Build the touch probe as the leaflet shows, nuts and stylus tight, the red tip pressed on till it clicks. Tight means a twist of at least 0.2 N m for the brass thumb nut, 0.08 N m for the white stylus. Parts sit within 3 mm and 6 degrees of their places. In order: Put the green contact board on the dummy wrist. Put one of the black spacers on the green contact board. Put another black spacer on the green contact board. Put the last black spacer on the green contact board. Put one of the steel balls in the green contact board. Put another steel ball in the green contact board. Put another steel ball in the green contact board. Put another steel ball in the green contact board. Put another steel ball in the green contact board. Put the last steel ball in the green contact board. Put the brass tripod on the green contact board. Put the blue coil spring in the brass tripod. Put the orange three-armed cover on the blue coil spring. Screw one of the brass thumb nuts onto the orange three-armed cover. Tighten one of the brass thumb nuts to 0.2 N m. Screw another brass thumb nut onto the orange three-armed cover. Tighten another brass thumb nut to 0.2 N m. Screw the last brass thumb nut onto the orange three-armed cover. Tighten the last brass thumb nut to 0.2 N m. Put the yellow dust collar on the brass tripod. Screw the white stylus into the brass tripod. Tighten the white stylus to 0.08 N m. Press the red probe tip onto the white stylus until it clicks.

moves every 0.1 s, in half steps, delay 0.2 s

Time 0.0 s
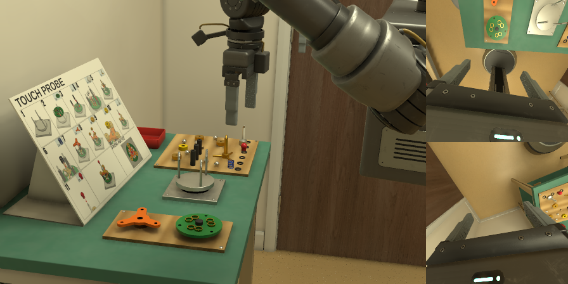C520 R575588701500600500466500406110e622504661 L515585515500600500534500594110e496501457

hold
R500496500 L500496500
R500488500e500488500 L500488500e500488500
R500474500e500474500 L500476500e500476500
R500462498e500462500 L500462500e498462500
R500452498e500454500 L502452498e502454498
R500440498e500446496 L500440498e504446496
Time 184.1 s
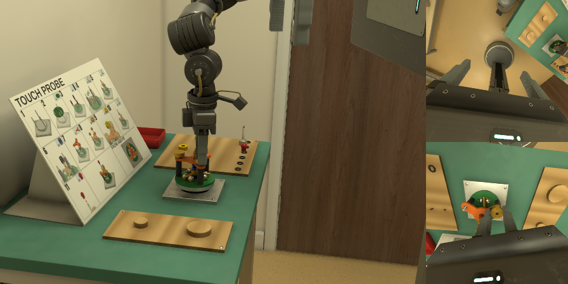C520 R497628562500600500512500401024e503536617 L528539466500600500482500598110e541454406

R500500500500500500510
R500500500500500500508
hold
hold
R500500500500490500500
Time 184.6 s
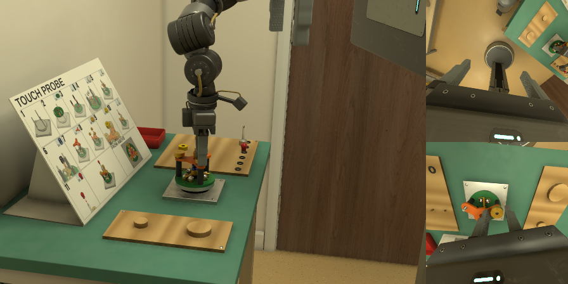C520 R496628562500600500512500401032e503536617 L528539466500600500482500598110e541454406

R500500500500466500500
R500500500500436500500e496492496
R500500498500402500500
R500500498500382500500
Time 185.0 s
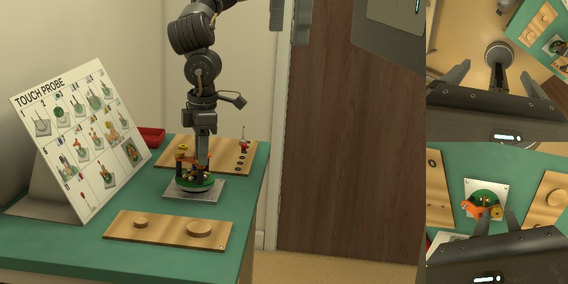C520 R496628562500600500532500405032e502535617 L528539466500600500482500598110e541454406

R502500500500372500500e494484497
R502498502500372500500
R500498500500372500500
R500500500500372500500
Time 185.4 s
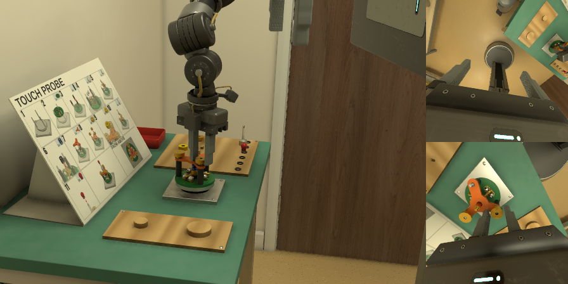C520 R497628562500600500590500457032e501532616 L528538466500600500482500598110e541454406

R500500500500370500500e494484497
R500498500498370500500
R500498500500370500500
R500500500500370500500e493486495
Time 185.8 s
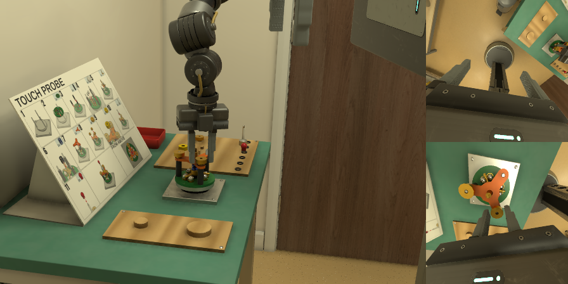C520 R497628562500600500592500540032e500530616 L528539466500600500482500598110e541454406

R500500500500372500500
R500500498500372500500
R500498498498370500500e493482493
R502500500498370500500
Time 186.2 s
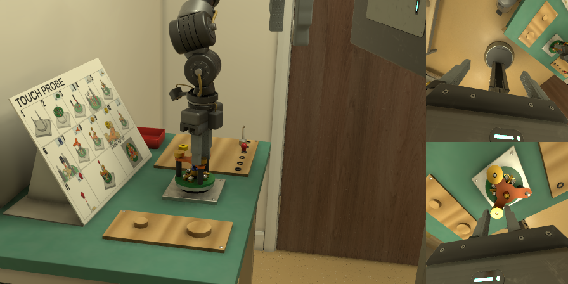C520 R496628562500600500530500595032e499528614 L528539466500600500482500598110e541454406

R502500500498370500500
R500500500500370502500
R500498500500370502500e491480489
R500500502500370500500
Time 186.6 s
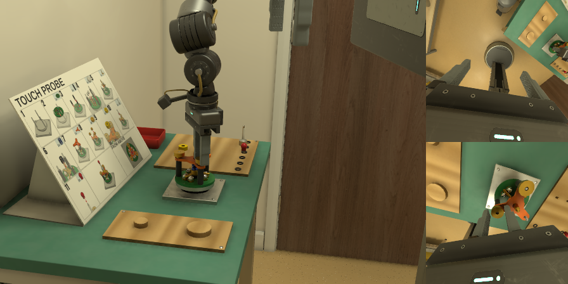C520 R497628562500600500448501585032e498525613 L528539466500600500482500598110e541454406

R500500500500370500500
R500500500500372500500
R500498500500372500500
R502500502500370500500e498494496
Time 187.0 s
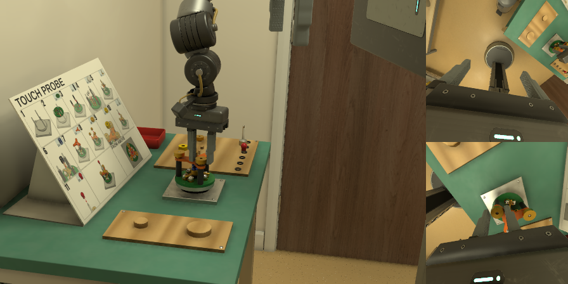C520 R496628562500600500401500516032e496522611 L528539466500600500482500598110e541454406

R502500500500370500500
R500500500500382500500
R500498498500414500500
R500500500500448500485
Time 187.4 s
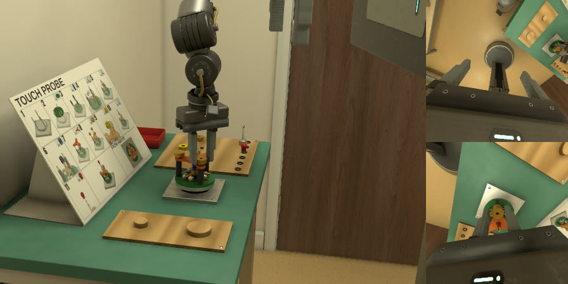C520 R497628562500600501422500438032e496520610 L528539466500600500482500598110e541454406

R500500500500476500500
hold
hold
R500500500500512500500
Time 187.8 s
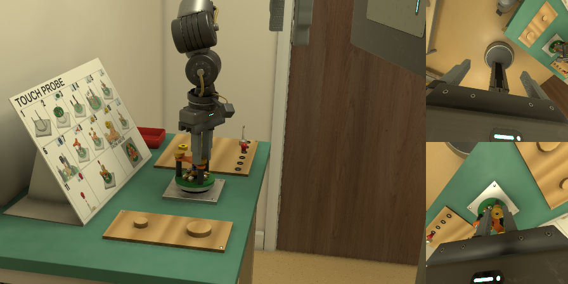C520 R497628562500600500439500421024e495519609 L528538466500600500482500598110e541454406

R500500500500536500500
R500500500500566500490
R500500500500596500500
R500500500500618500500
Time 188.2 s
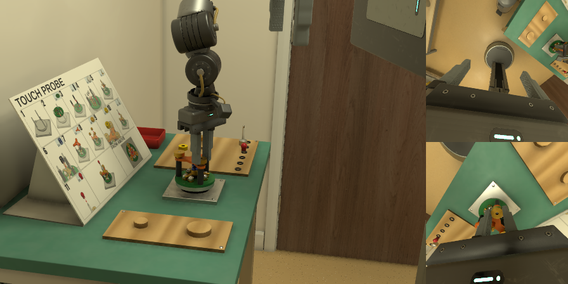C520 R497628562500600500424500435024e496520610 L528539466500600500482500598110e541454406

R500500500500626500500
R500500500500628500500
R500500500500630500500e507514511
R500500500500630500500
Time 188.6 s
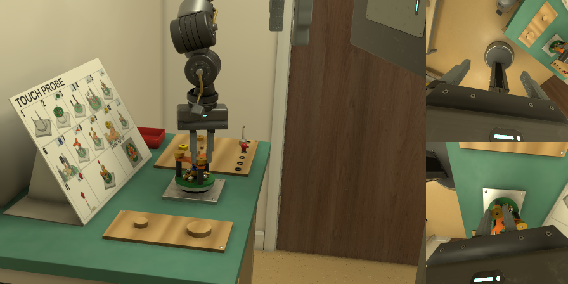C520 R496628562500600500400500509024e497524612 L528539466500600500482500598110e541454406

R502500500500630500500
R502500500500630500500e507514511
R502500500500628500500
R502500500500628500500
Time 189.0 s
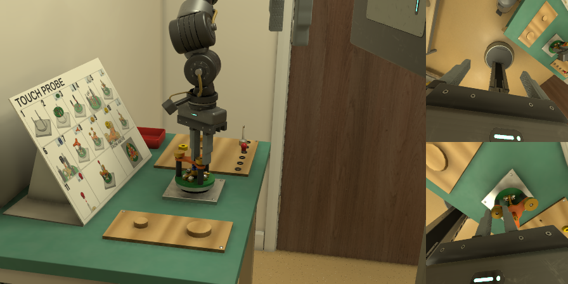C520 R496628562500600500442500582024e499527614 L528539466500600500482500598110e541454406

R502500500500630500500e507514507
R502500500500630500500
R502500500500630500500
R502500498500630500500e504512504
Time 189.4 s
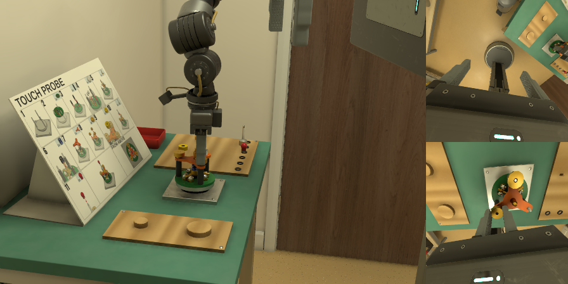C520 R496628562500600500523500597024e500529615 L528538466500600500482500598110e541454406

R502500498500630500500
R502500498500630500500
R502500498500630500500
R502500498500630500500e504510504
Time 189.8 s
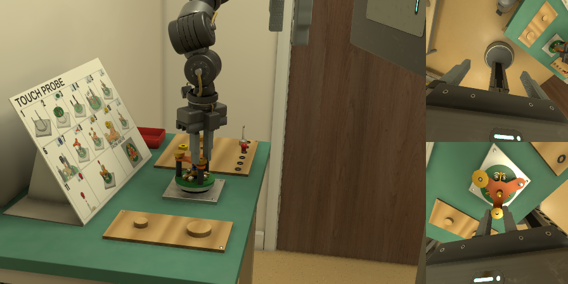C520 R496628562500600500589500546024e501532616 L528539466500600500482500598110e541454406

R500500498500630500500
R500500498500630500500
R500500498500630500500e502506500
R500500498500630500500e496492496
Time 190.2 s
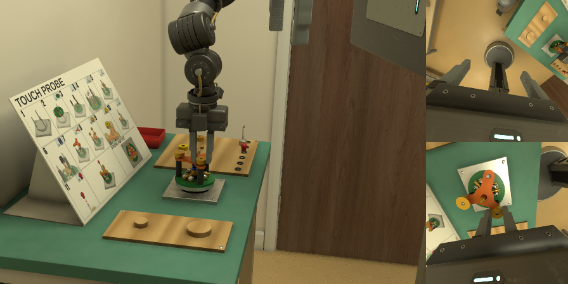C520 R497628562500600500593500463024e502535617 L528539466500600500482500598110e541454406

R500500498500630500500
R500500498500618500500
R500500498500588500500
R498500498500552500500
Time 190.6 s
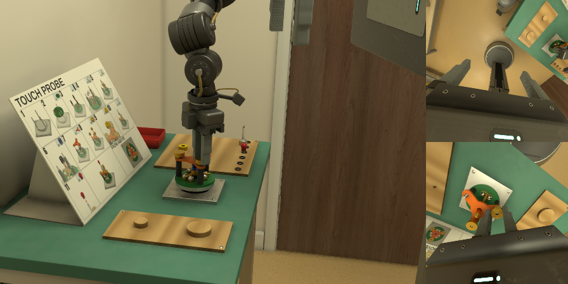C520 R497628562500600500535500406024e502535617 L528539466500600500482500598110e541454406

R498500500500524500500
hold
hold
hold
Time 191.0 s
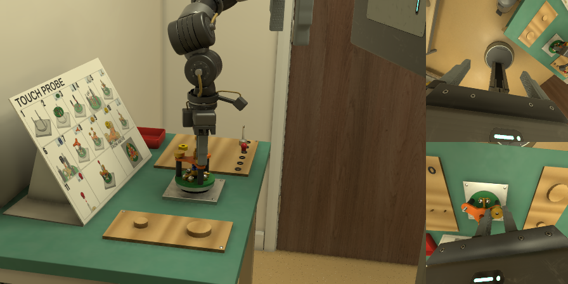C520 R497628562500600500511500401024e502536617 L528538466500600500482500598110e541454406

R498500500500498500510
R498500500500498500508
hold
hold
hold
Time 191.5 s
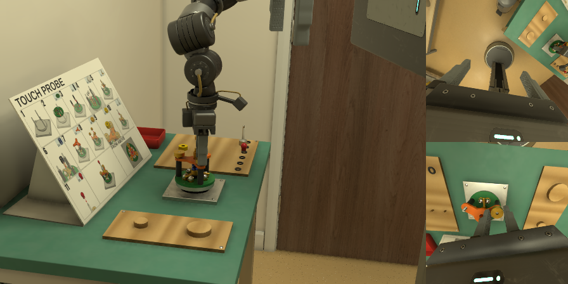C520 R496628562500600500512500401034e503536617 L528539466500600500482500598110e541454406

R502500500500480500500
R502500500500452500500e493488493
R502500500500416500500
R500500498500392502500
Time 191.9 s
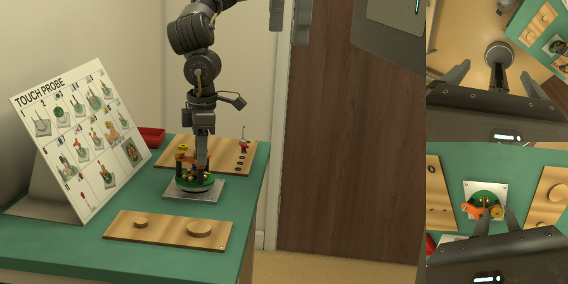C520 R496628562500600500520500402032e502535617 L528539466500600500482500598110e541454406

R500500500500376500500
R500498500500372500500
R500498500500370500500e494484497
R502500500500370500500
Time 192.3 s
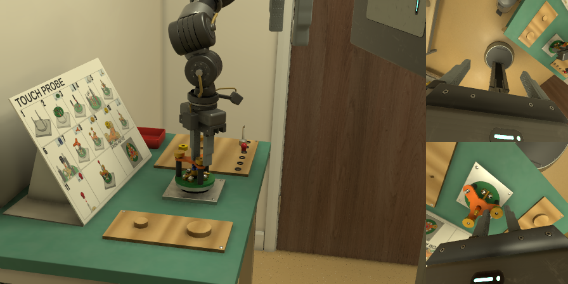C520 R496628562500600500579500438032e501533616 L528539466500600500482500598110e541454406

R500500500500370500500
R500500500500370500500e494484497
R500500500500370500500
R500498500498370500500
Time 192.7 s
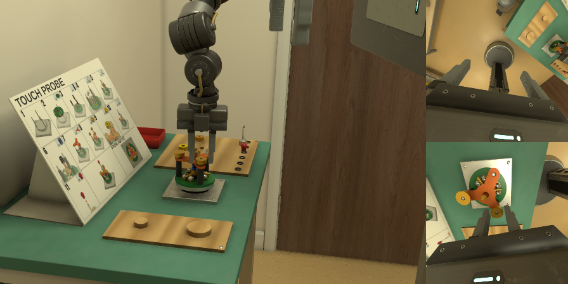C520 R497628562500600500596500529032e500530615 L528539466500600500482500598110e541454406

R500498500498370500500e493482493
R500500500500372502500
R500500500500370502500
R502500500500370500500
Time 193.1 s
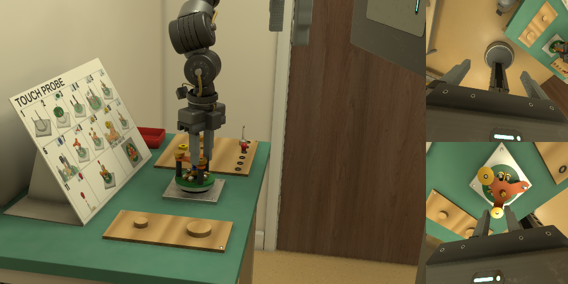C520 R496628562500600500540500591032e499527614 L528539466500600500482500598110e541454406

R500498500500370500500
R500498500500370500500e493484491
R500500500500372500500
R500500500500370500500e491480485
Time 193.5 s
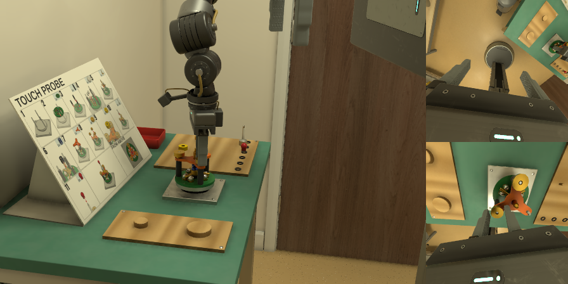C520 R496628562500600500467500594032e498525613 L528539466500600500482500598110e541454406

R500500500500370500500
R502500500500370500500
R502500500498370500500
R502500500500370500500e500500500
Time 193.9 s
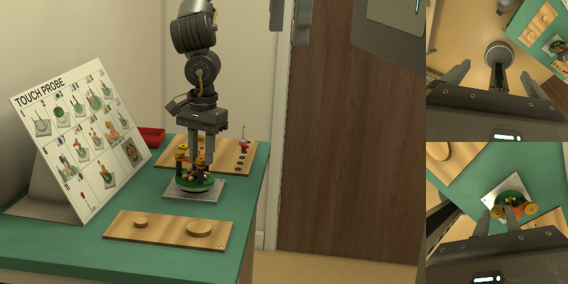C520 R496628562500600500407500537032e496521610 L528539466500600500482500598110e541454406

R500500500500370500500
R500500500500374500500
R500500500500396500500
R500498500500430500485
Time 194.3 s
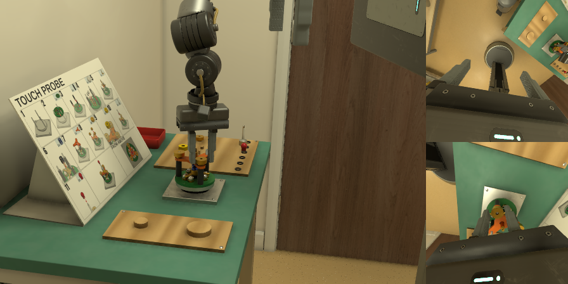C520 R497628562500600500411500454032e496521610 L528538466500600500482500598110e541454406

R500498500500464500500
hold
R500500500
R500500500500502500500
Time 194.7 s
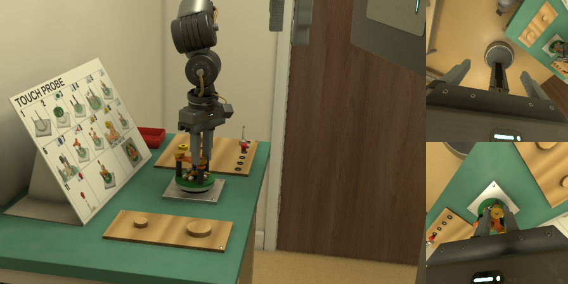C520 R497628562500600500438500421025e496520609 L528539466500600500482500598110e541454406

R500500500500522500500
R500500500500548500490
R500500500500584500500
R500500500500610500500e505512508
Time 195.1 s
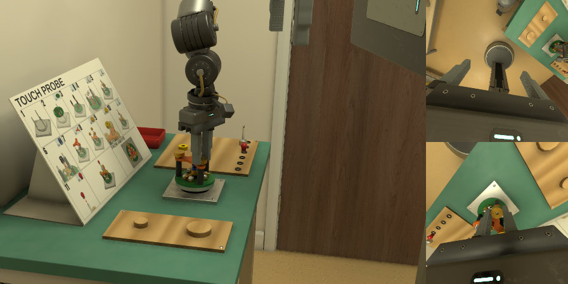C520 R497628562500600500432500426024e496520610 L528539466500600500482500598110e541454406

R500500500500624500500
R500500500500628498500
R500500500500630498500e507516509
R500500500500630500500
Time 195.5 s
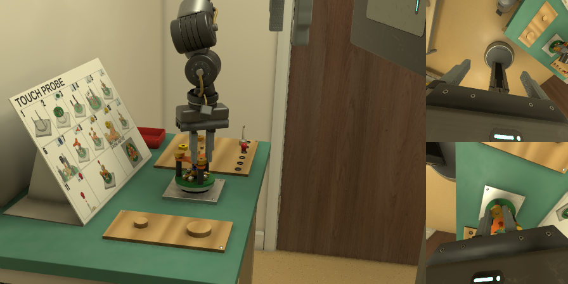C520 R496628562500600500401500489024e497523612 L528539466500600500482500598110e541454406

R500500500500630500500
R500500500500630500500e507514509
R502500500500630500500
R502500500500630500500
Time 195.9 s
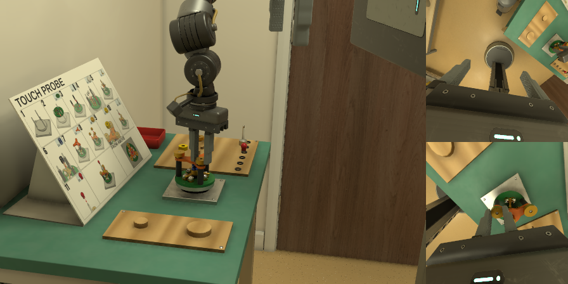C520 R496628562500600500426500568024e498526613 L528539466500600500482500598110e541454406

R502500500500630500500e507516507
R502500500500630500500
R502500500500630500500
R502500498500630500500e505510506
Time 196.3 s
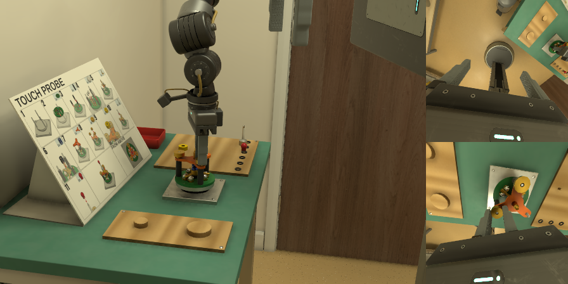C520 R496628562500600500503500600024e499529615 L528539466500600500482500598110e541454406

R500500498500630500500
R500500498500630500500
R500500498500630500500
R500502498500628500500
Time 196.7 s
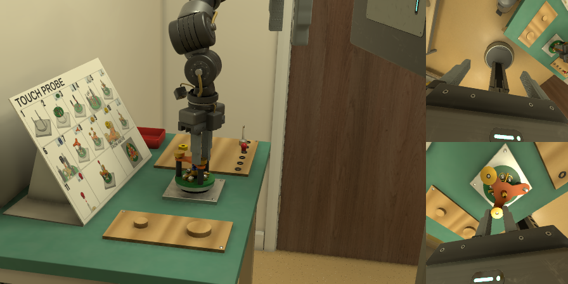C520 R496628562500600500578500563024e501531616 L528538466500600500482500598110e541454406

R500502498500630500500e504510504
R500502498500630500500
R500502498500630500500
R500502498500630500500e502508502
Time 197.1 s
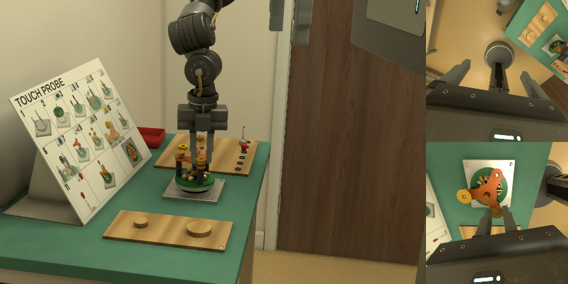C520 R497628562500600500599500483024e502534617 L528538466500600500482500598110e541454406

R500502498500630500500e496494496
R500502500500628500500
R500502500500602500500
R500502500500570500500
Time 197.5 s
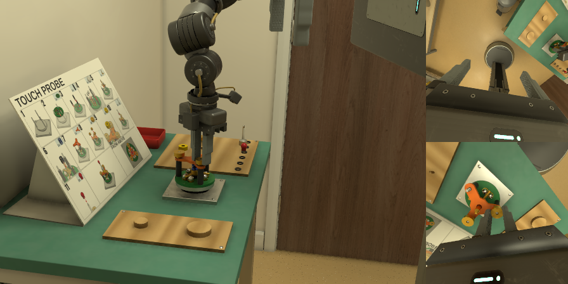C520 R497628562500600500552500415024e502534617 L528539466500600500482500598110e541454406

R500502500500536500500
hold
hold
hold
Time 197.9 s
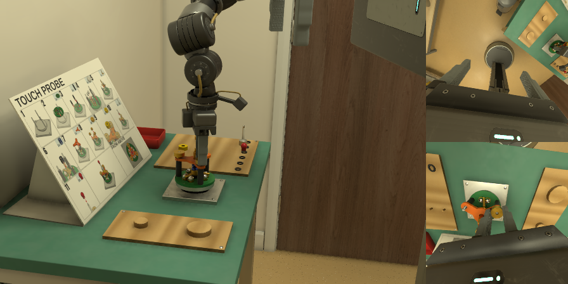C520 R497628562500600500512500401024e502535617 L528539466500600500482500598110e541454406

R500500500500500500510
R500500500500500500508
hold
hold
R500500500500490500500
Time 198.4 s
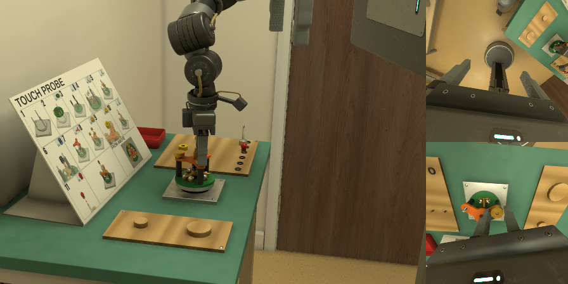C520 R497628562500600500511500401032e502535617 L528539466500600500482500598110e541454406

R500500498500464500500e496492498
R500500498500434500500
R500500498500402500500
R500500502500380500500e494484497
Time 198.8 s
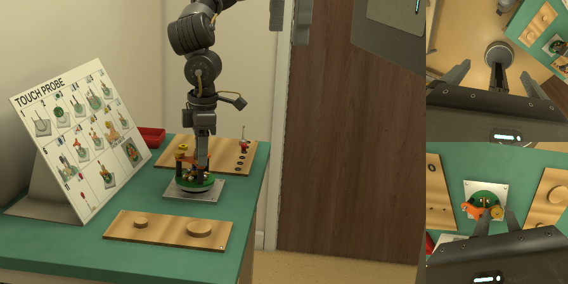C520 R496628562500600500525500403032e502534616 L528539466500600500482500598110e541454406

R500498500500370500500
R500498500500368500500
R502500500500370500500
R500500500500368500500e494484497
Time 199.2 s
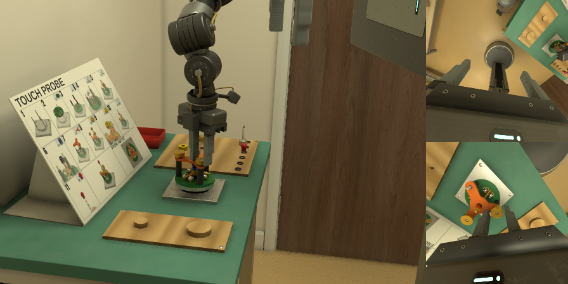C520 R496628562500600500585500448032e501532616 L528539466500600500482500598110e541454406

R500500500500368500500
R500500500500368500500
R500500500498368500500e496486496
R500498500498368500500
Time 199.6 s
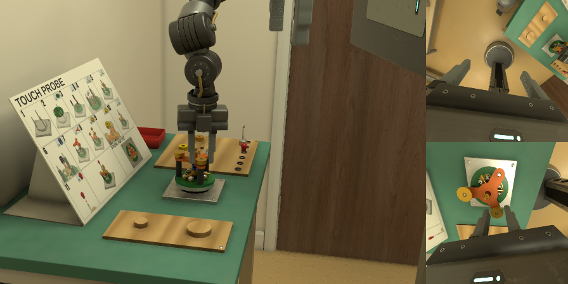C520 R496628562500600500595500531032e500529615 L528539466500600500482500598110e541454406

R500498500500368500500
R502500500500370502500e491480489
R502500500500370500500
R500500500500368500500
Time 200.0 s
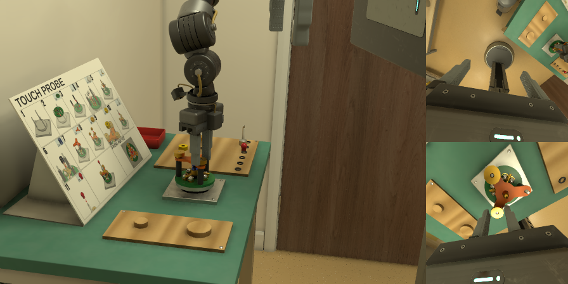C520 R497628562500600500527500596032e498526614 L528539466500600500482500598110e541454406

R500500500500370500500
R500500500498368500500
R500498500498368500500e493480491
R500500500500368500500
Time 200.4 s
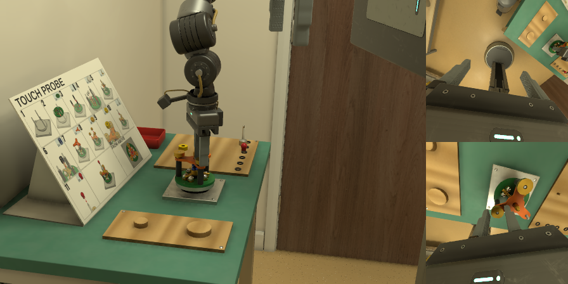C520 R497628562500600500453500588032e497523612 L528539466500600500482500598110e541454406

R500500500500370500500
R502500500500380500500e502506502
R500498500500412500500
R500500502500446500485
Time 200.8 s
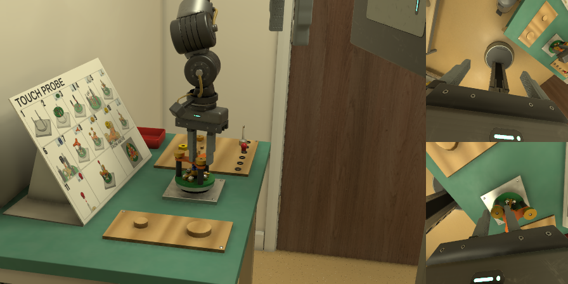C520 R496628562501600500402501522032e496521610 L528539466500600500482500598110e541454406

R500500502
hold
R500500498500500500500
hold
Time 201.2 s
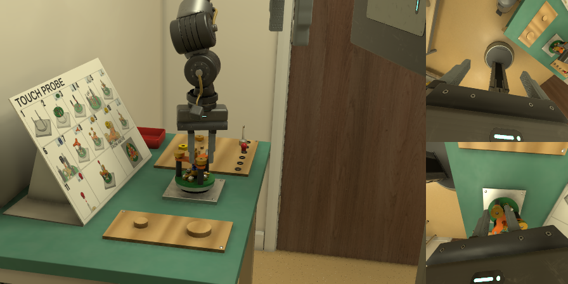C520 R496628562500600500401500489025e496522611 L528539466500600500482500598110e541454406

hold
hold
R500500498500500500490
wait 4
R500500498500524500500
R500500498500552500500
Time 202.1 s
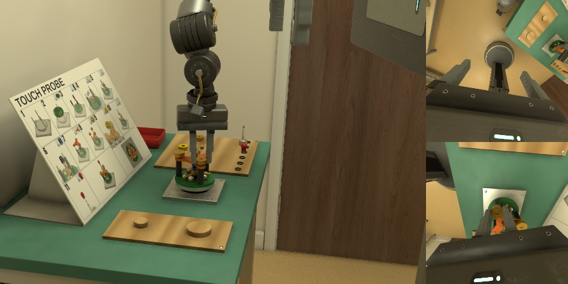C520 R496628562501600500401501489024e496522610 L528539466500600500482500598110e541454406

R500500498500584500500
R500500498500606500500
R500500498500618500500e505510510
R500500498500622500500
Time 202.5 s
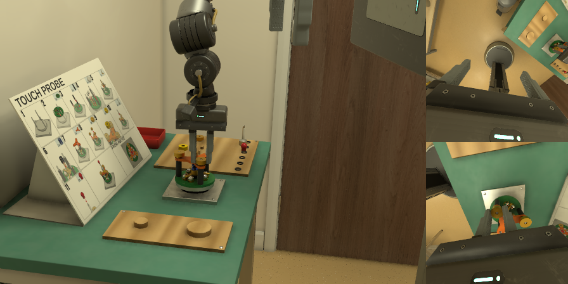C520 R497628562501600500403501526024e497524612 L528539466500600500482500598110e541454406

R500500498500620500500
R500500498500620500500
R500500498500622500500
R500500498500616500500e505510506
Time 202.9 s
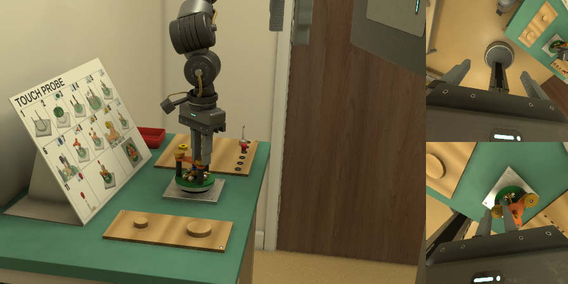C520 R497628562501600500451501587024e498526614 L528538466500600500482500598110e541454406

R500500498500590500500
R500500498500560500500
R500500500500548500500
R500500500500548500500
